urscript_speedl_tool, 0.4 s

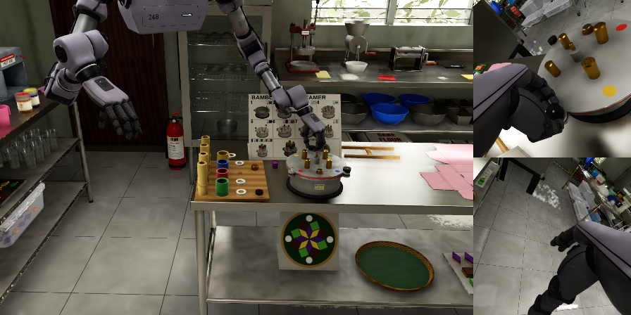R -308 392 1013, 0 100 0, 89 0 -45, 96, tips 15 -12 123, 26 105 124, 5 106 125, -16 106 122, -40 102 103. L 315 690 1573, 0 100 0, -72 0 70, 23, tips 15 -28 124, 22 -67 125, 5 -65 125, -12 -42 56, -27 -39 52. Base. Camera 806, 0 43 90, 100 0 0

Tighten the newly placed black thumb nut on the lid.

speedl(in_tool([0.000, 0.000, 0.000, 0.00, 0.00, 0.00]), a=5) # right
rq_move(0) # right
set_thumb([0.000, 0.000, 0.000]) # right
set_index([0.000, 0.000, 0.000]) # right
set_middle([0.000, 0.000, 0.000]) # right
set_ring([0.000, 0.000, 0.000]) # right
set_little([0.000, 0.000, 0.000]) # right
speedl(in_tool([-0.002, 0.002, 0.002, -0.01, -0.01, 1.25]), a=5) # left
rq_move(234) # left
set_thumb([0.000, 0.004, 0.001]) # left
set_index([0.001, -0.003, 0.000]) # left
set_middle([0.000, 0.000, 0.000]) # left
set_ring([0.000, 0.000, 0.000]) # left
set_little([-0.001, -0.002, -0.002]) # left
set_base([0.000, 0.000, 0.000])
